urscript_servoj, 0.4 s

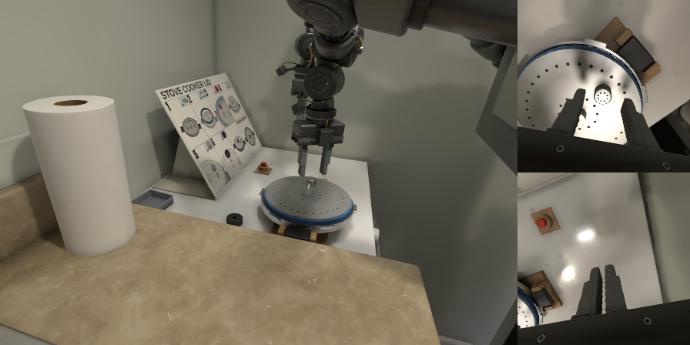R joints 120 -23 136 92 55 26 -156, 579 -257 161, 0 0 -100, 0 -100 0, 6. L joints 103 -3 -110 95 -68 11 135, 474 -8 99, 0 0 -100, -79 -61 0, 47. Torso joints 749. Base. Camera 360 645 391, 33 -84 -43, -92 -38 4
servoj([2.0931, -0.4011, 2.3815, 1.6057, 0.9654, 0.4581, -2.7196]) # right
rq_move(241) # right
servoj([1.8030, -0.0463, -1.9217, 1.6559, -1.1946, 0.1999, 2.3591]) # left
rq_move(146) # left
set_torso([0.749])
set_base([0.000, 0.000, 0.0000])

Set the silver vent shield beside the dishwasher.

rq_move(236) # right
servoj([1.7605, -0.0471, -1.9442, 1.6365, -1.1787, 0.1713, 2.3406]) # left
rq_move(178) # left
set_base([0.000, 0.000, 0.0005])
